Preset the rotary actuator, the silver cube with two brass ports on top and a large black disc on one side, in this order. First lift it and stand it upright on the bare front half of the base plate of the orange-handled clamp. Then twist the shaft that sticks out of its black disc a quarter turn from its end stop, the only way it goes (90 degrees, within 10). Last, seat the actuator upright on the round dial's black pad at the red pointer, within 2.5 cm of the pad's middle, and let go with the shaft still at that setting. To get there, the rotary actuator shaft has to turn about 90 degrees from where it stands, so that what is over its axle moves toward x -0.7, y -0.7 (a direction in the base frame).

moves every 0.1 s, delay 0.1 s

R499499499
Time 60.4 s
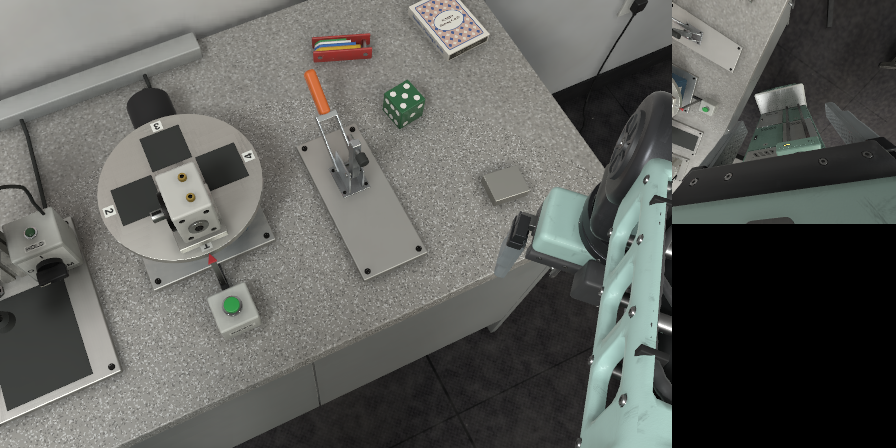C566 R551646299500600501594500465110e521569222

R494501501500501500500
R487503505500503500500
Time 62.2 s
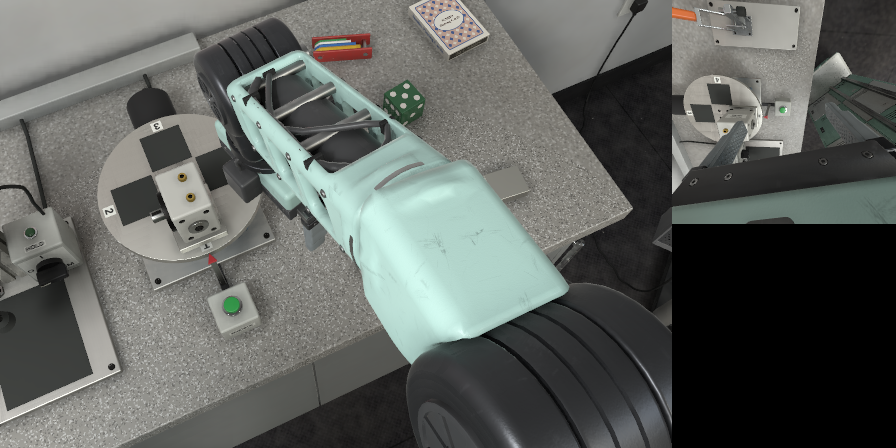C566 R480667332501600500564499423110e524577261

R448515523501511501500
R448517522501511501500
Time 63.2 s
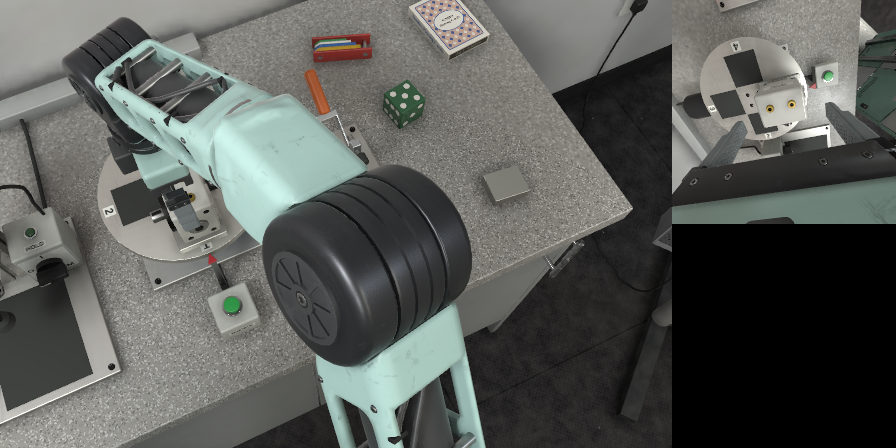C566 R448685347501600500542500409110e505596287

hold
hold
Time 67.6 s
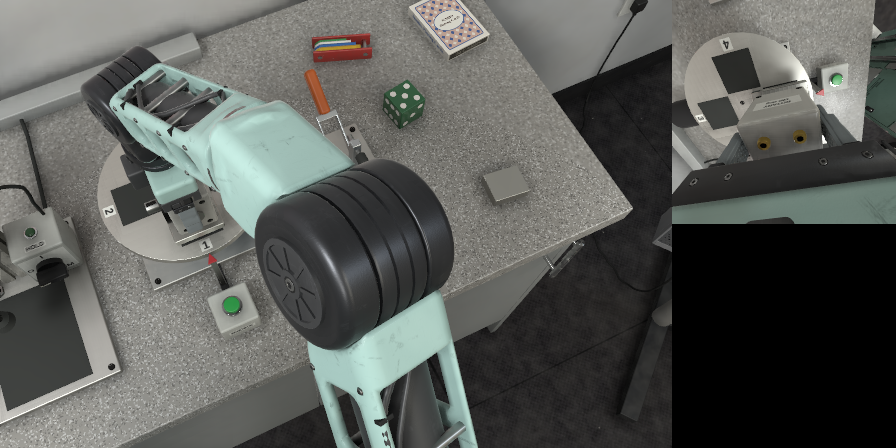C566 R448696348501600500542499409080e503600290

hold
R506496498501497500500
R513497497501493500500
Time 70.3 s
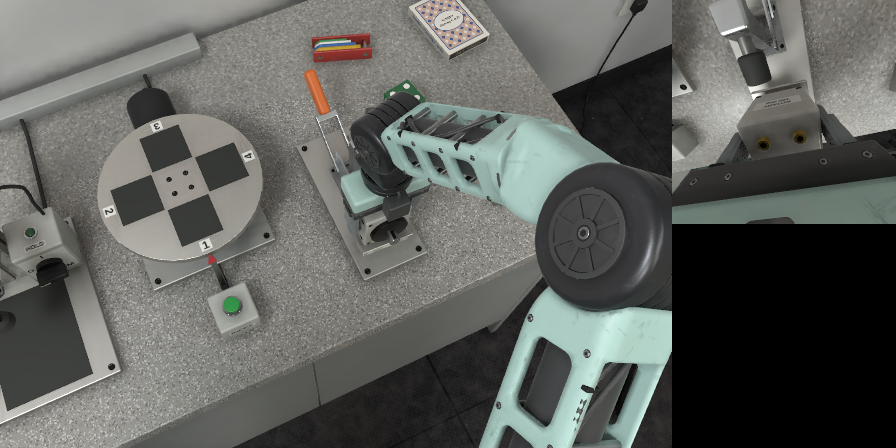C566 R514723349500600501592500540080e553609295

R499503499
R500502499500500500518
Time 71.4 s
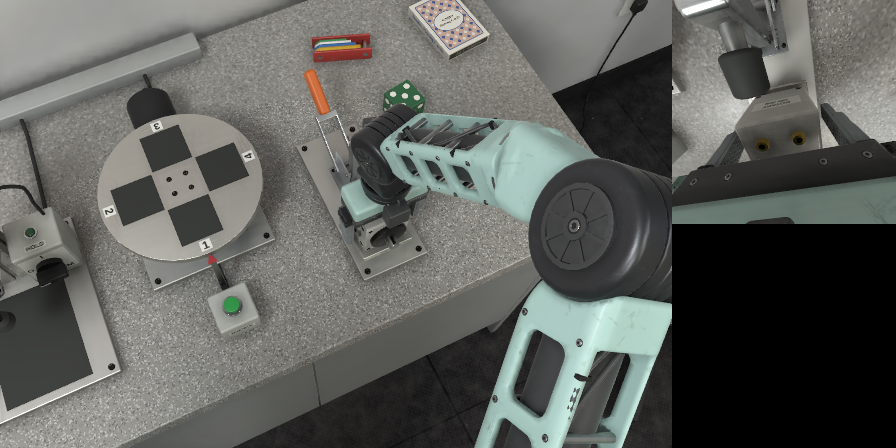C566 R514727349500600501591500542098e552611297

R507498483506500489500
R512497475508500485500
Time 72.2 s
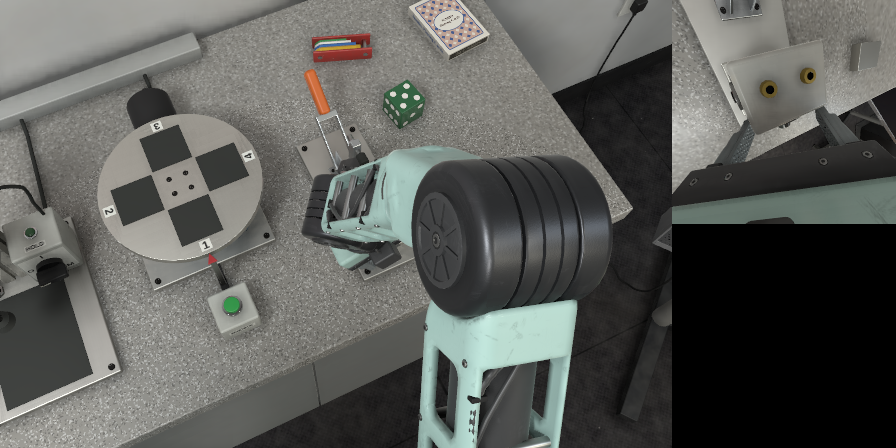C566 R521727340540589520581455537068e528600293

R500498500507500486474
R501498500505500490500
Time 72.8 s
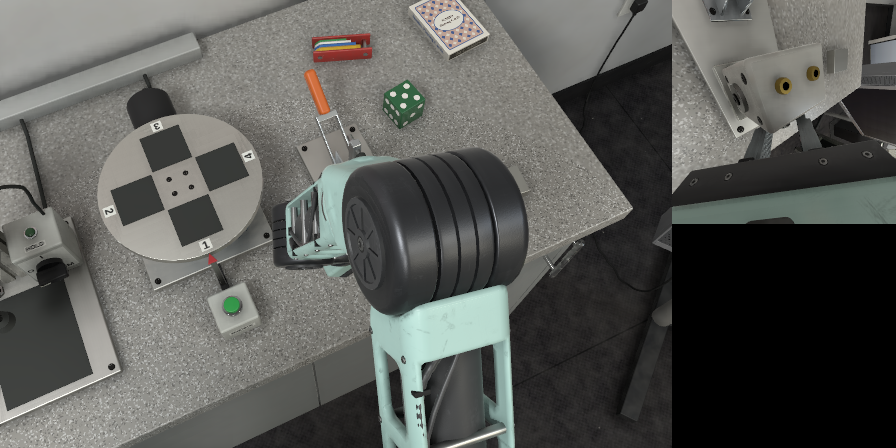C566 R522726341555579527572438533032e516602295

hold
R500499499
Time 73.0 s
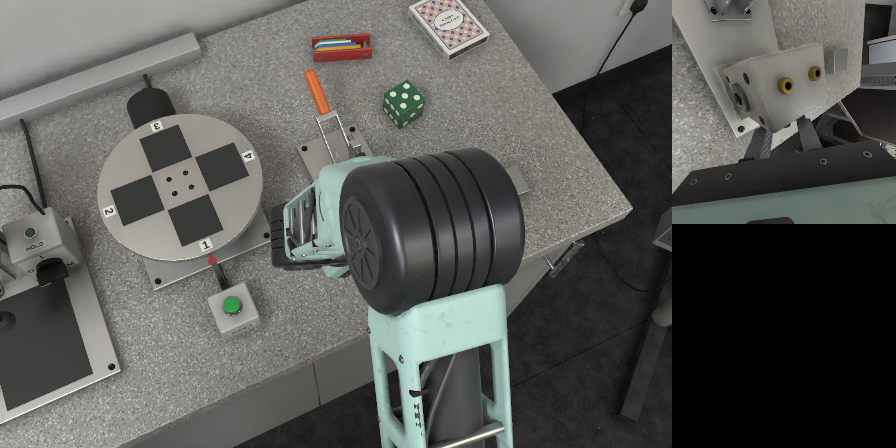C566 R522726341556578527571438533032e516603295

hold
hold
R500499499500500500468
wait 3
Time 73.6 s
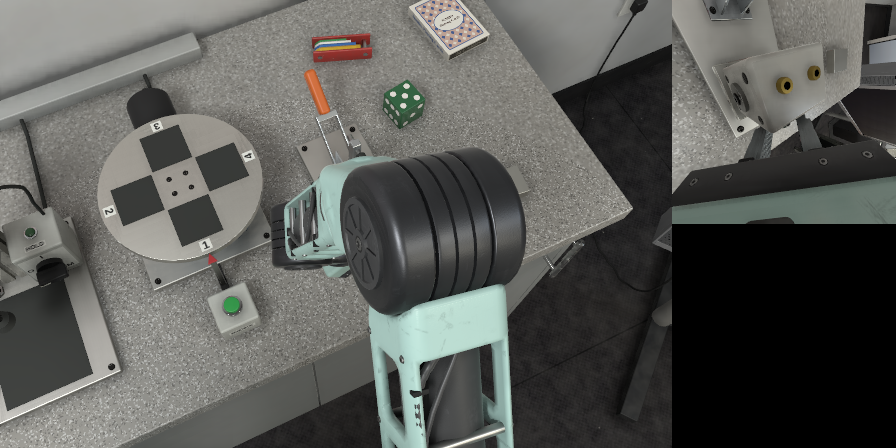C566 R522726341556578527571438533032e516603295

hold
hold
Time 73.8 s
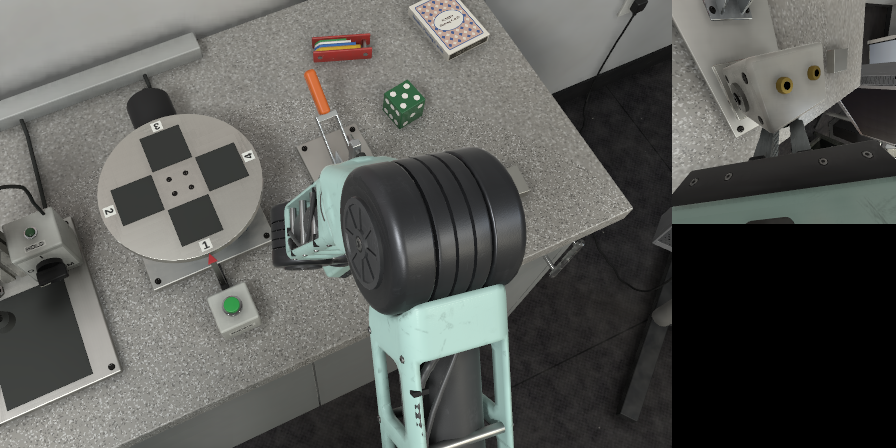C566 R522726340556578527571438533016e516603295

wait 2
R499500499499500503500
R499500499497500507500
R498500499495500512500
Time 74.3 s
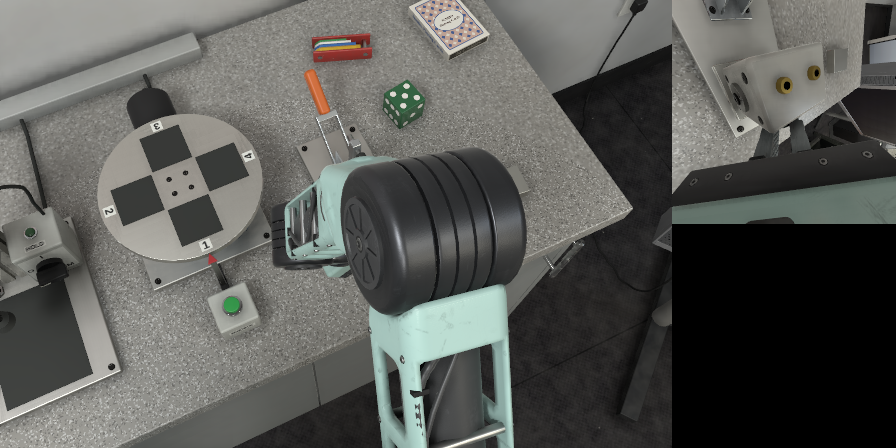C566 R522726340555579527572439533016e516602295

R498500498493500515500
R498501498492500517500
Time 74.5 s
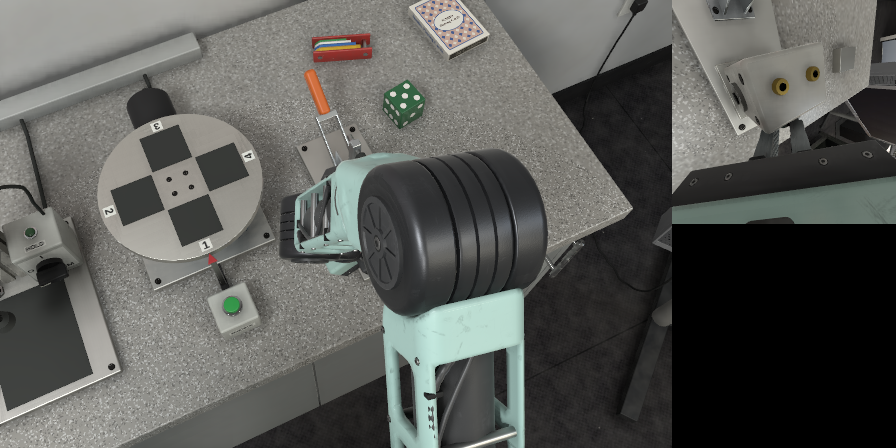C566 R522726340549584524576445535016e520601294

R498500498492500518500
R498500499492500518500
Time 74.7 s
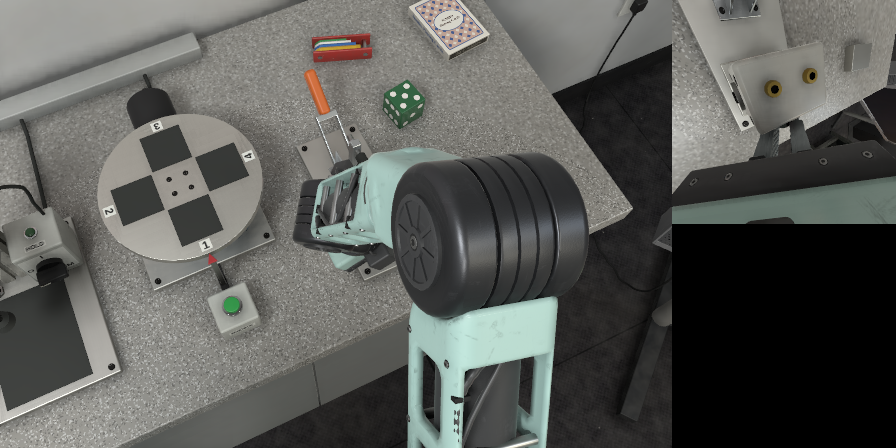C566 R521726340539590519582457538016e526600293

R498500499492500518500
R498500499492501518500
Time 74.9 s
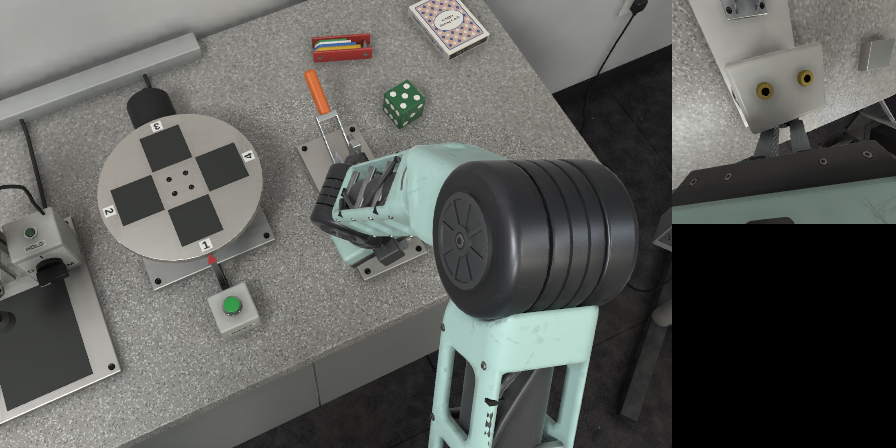C566 R520726340528595513586469540016e534599292

R498500499492501518500
R499500499492501519500
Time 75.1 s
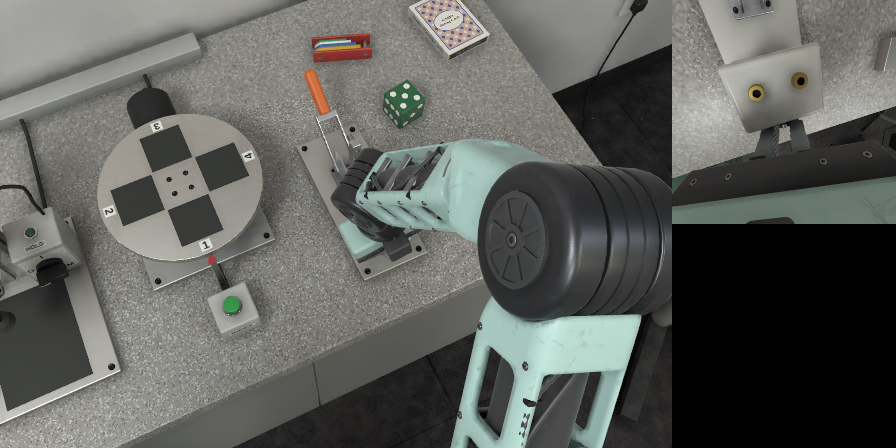C566 R520726339516598508589482542016e542600292

R499500499492500519500
R499500499492501518500
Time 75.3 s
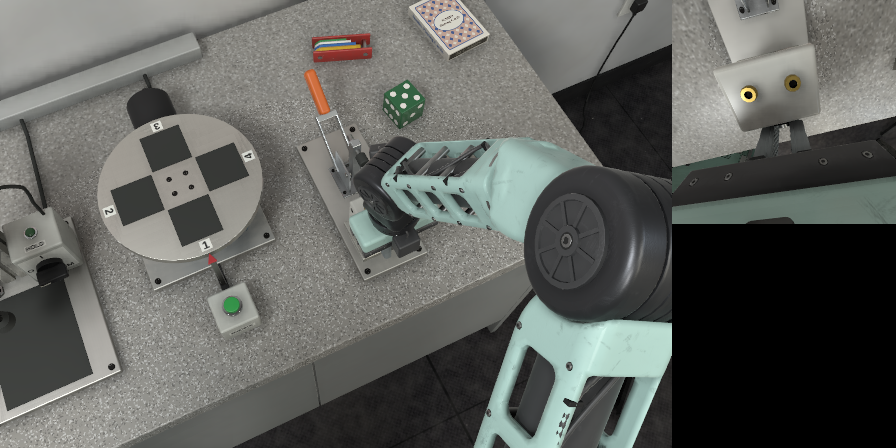C566 R519726339503600502591496542016e551603291

R498500499491501518500
R498499499491501518500
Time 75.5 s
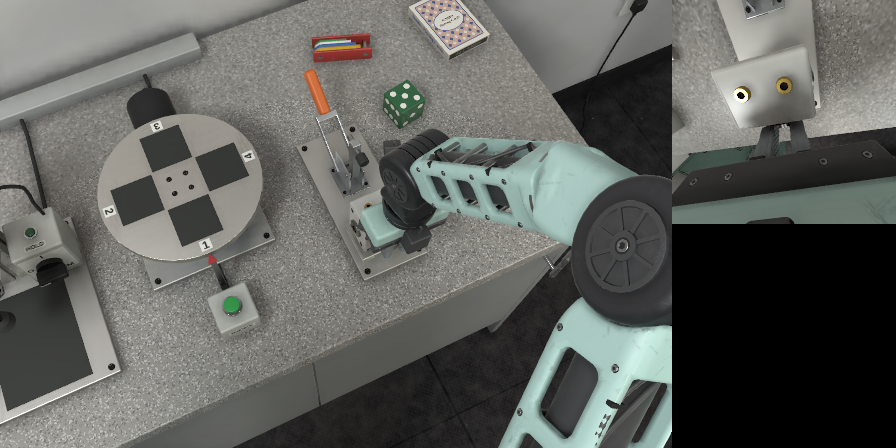C566 R519726339490599497590510542016e560607291

R498499499491500518500
R498499499491501518500e539538498
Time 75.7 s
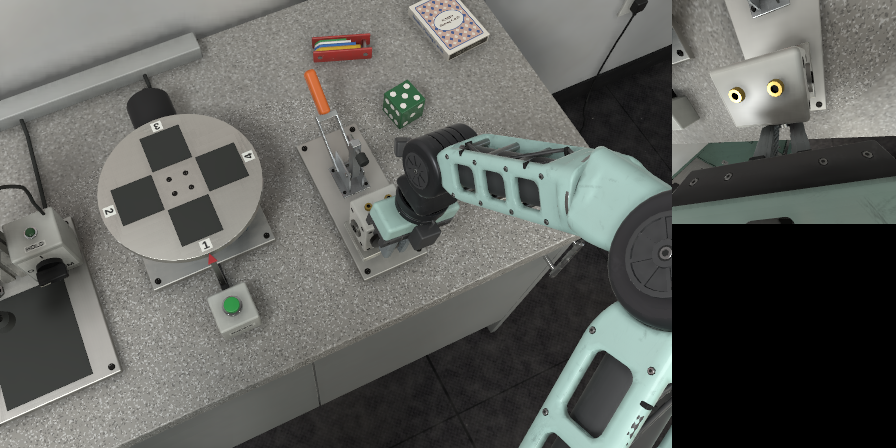C566 R518725339478597491588524541016e569613291

R498499499491501518500
R498499498491501519500
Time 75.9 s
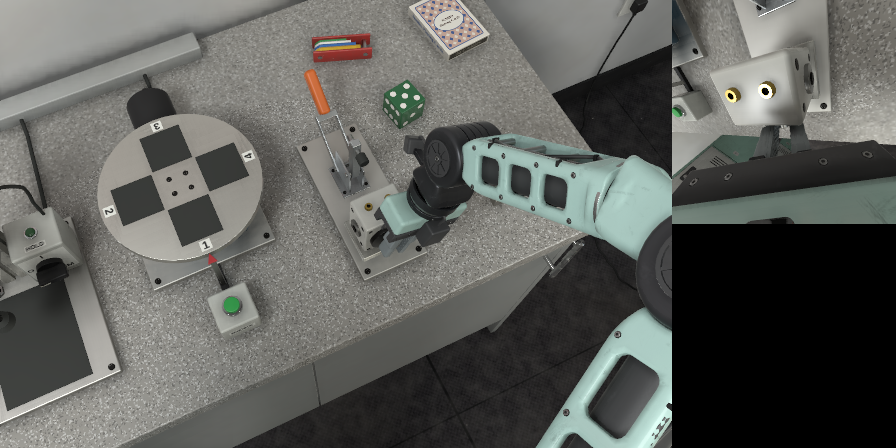C566 R518725339466593485584537539016e576620290

R498499498491500519500
R498499499491500518500
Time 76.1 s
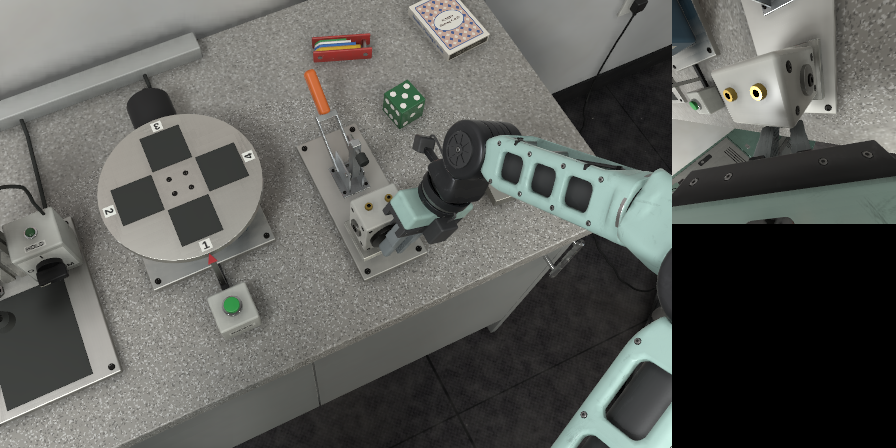C566 R517724339455587480579550537016e583628290

R497498499492501518500
R497498499492501517500
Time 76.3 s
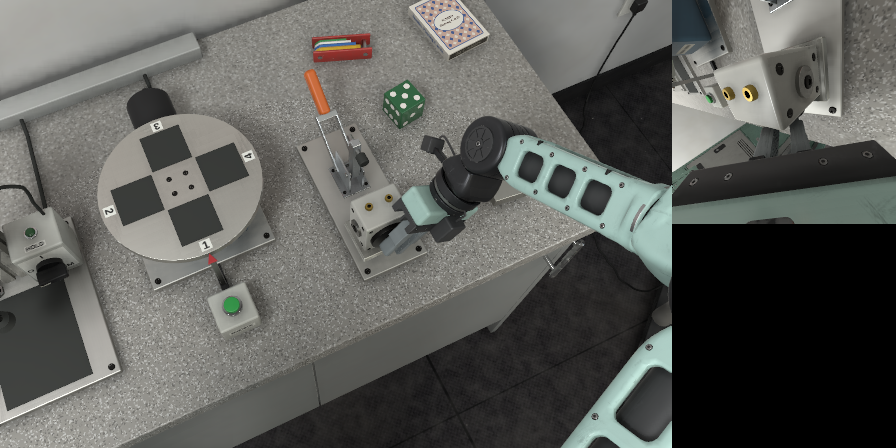C566 R517723338444579475571562534016e587636290

R498498498492501517500
R498499499493500513500
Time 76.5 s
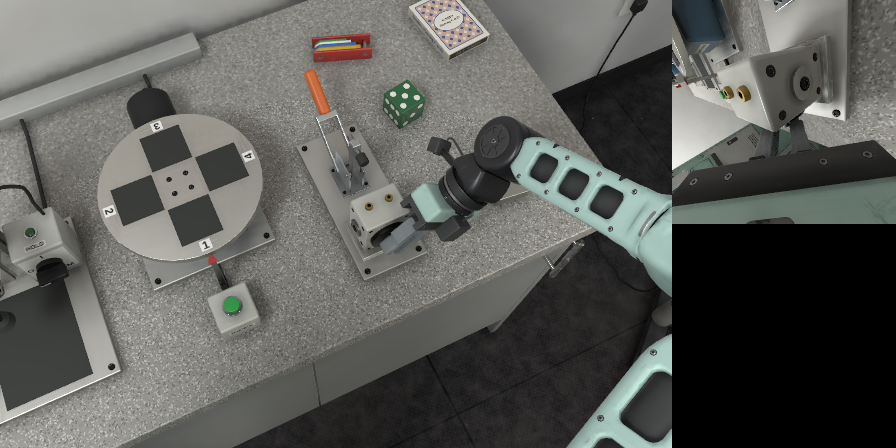C566 R517723338435570471563572530016e591643289

R498499499495500509517
R498499499497500504500
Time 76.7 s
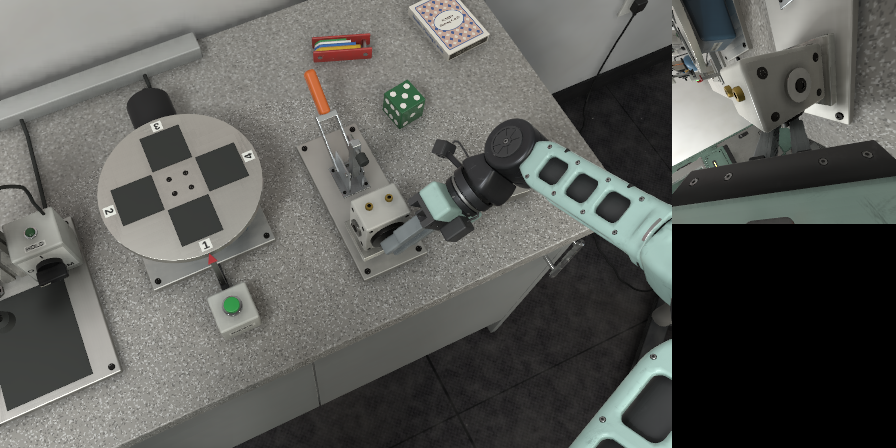C566 R517722338428561468555579526016e592649289

hold
hold
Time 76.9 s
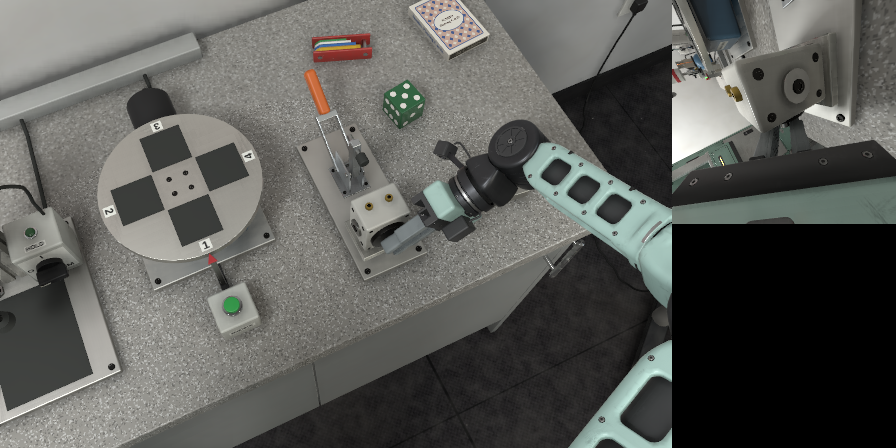C566 R517722338426558466552582524016e593652290

hold
hold
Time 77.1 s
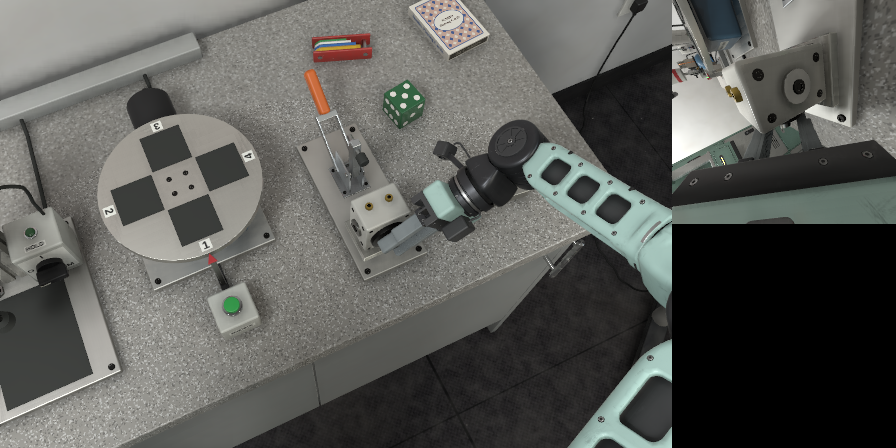C566 R517722338426558466552582524033e593652290

hold
hold
R498500499
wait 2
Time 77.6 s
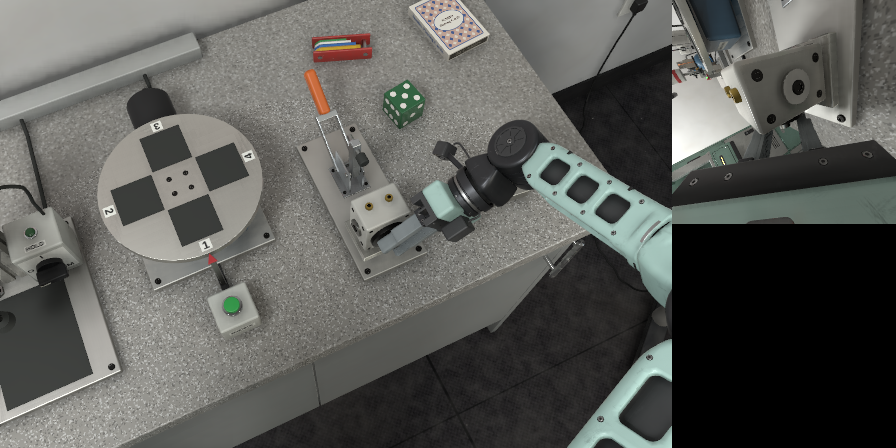C566 R517722338426558466553582524033e593652290

hold
R499499499501500498500
R499499499503500495500
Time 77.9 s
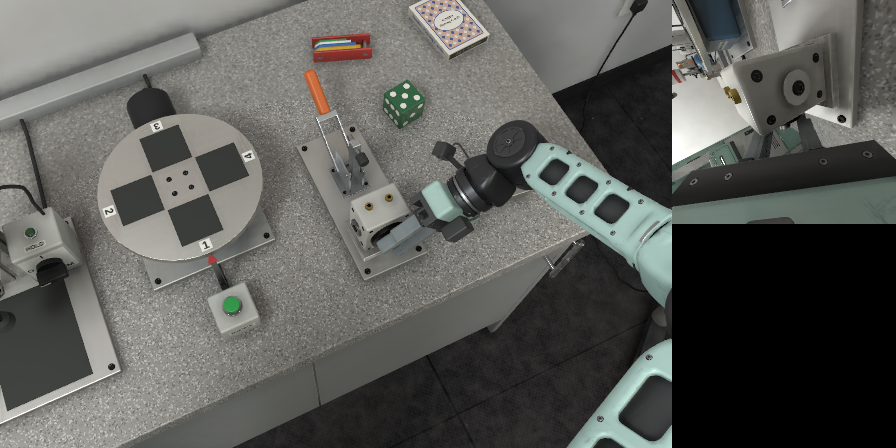C566 R517722338426558466553582524033e593652290

R500500499505500490500
R500501500507500486538
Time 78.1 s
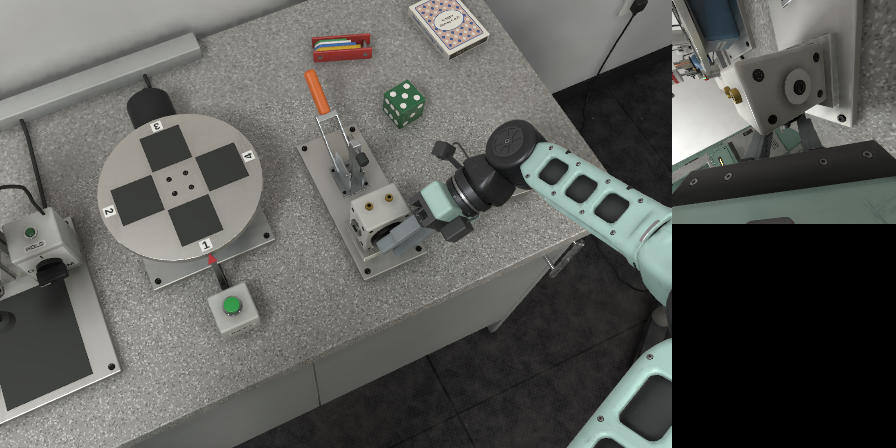C566 R516722338427560467555580525033e592650290

R500501500508500483500
R500501500508500482540
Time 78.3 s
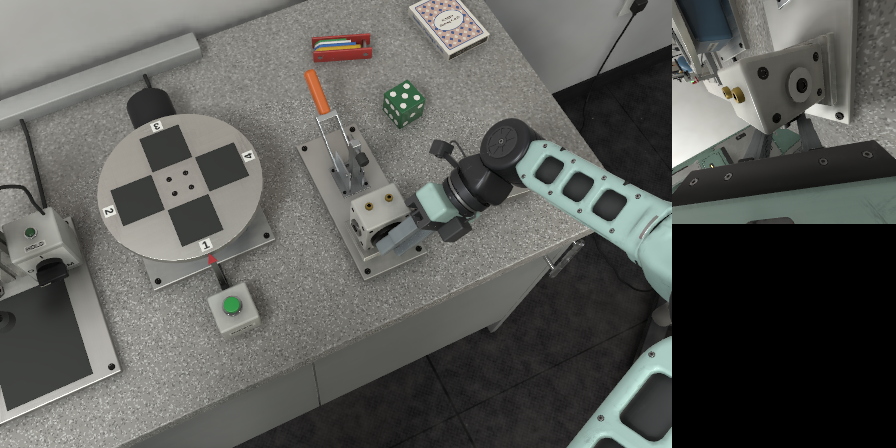C566 R517723338433568470561574528033e591645290

R501501500508500482540
R501500500509500482540
